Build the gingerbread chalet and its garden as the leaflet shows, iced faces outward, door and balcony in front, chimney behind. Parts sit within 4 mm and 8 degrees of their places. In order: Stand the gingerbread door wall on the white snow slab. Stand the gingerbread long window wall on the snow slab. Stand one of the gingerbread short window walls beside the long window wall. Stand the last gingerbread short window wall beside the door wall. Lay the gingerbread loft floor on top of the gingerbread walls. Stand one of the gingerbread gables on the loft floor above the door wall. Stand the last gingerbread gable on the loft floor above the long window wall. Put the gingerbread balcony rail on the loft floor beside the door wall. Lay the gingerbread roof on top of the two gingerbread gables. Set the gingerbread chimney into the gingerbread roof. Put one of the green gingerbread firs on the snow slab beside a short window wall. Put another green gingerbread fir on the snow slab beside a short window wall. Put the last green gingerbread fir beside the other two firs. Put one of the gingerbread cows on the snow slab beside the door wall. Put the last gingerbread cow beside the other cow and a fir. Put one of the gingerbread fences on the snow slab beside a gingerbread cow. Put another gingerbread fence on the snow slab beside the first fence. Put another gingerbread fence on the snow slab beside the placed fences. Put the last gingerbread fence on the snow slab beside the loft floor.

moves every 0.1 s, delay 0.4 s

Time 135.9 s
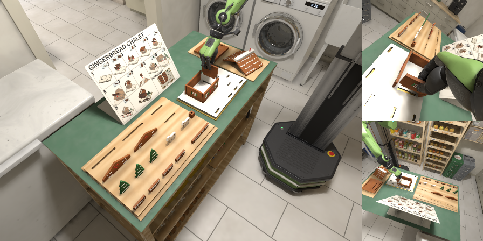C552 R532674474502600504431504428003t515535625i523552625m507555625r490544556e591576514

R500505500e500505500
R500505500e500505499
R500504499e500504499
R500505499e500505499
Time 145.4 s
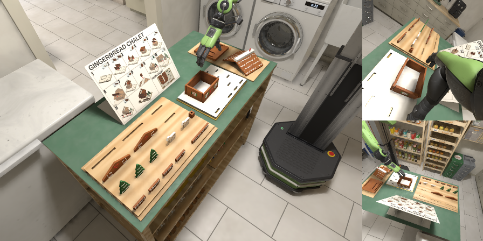C552 R532662474502600504433504426096t515469612i521625610m505623613r487599616e591563513

B481500500
B468500500
B456500500
B447500500
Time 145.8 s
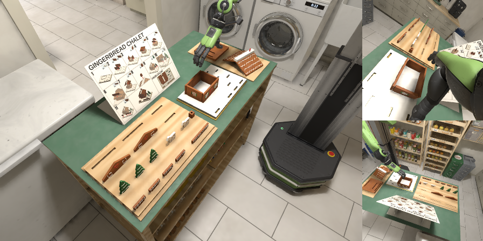C552 R532662474502600505433504426096t515464606i521629607m504630609r488629605e592563514

B440500500
B436500500
B435500500
B438500499
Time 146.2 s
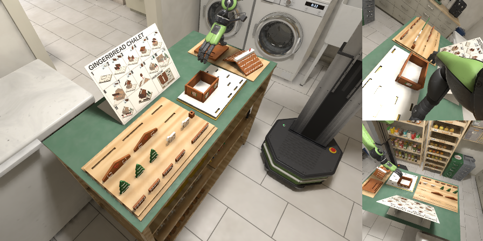C552 R540662484502600505433505426096t515463606i521629607m504630608r488630604e599563523

B443500499
B450500500
B460500500
B471500500
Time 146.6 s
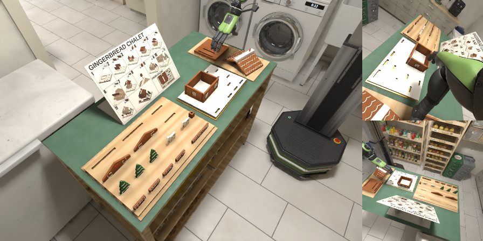C552 R557662505502600505433504426096t515463606i521629607m504630608r488630604e616563544

B484500500
hold
hold
hold
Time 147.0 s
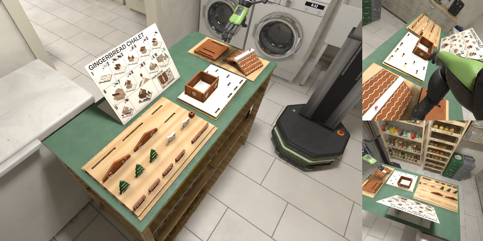C552 R571661523501600504433504426096t515463606i521629607m504630608r488630604e630563561

hold
hold
R500500504499501501500
R499501505498503503500
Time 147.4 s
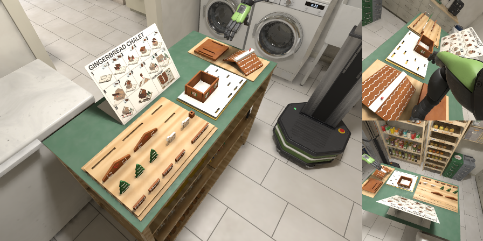C552 R573662525502600504433504426096t515463606i521629607m504630608r488630604e632563564

R497502508496505505500
R497503511495507506500
R497504514494509507500
R497505516494510508500
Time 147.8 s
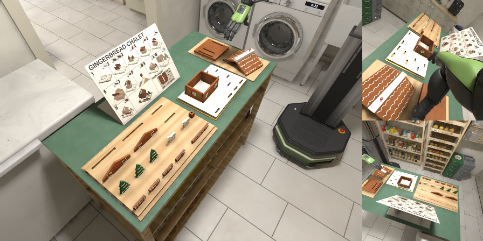C552 R573662526501600504432504426096t515463606i521629607m504630608r488630604e632563565

R496506516494511509500
R494506514495512509500
R493506513495512508500
R493506513495513508500
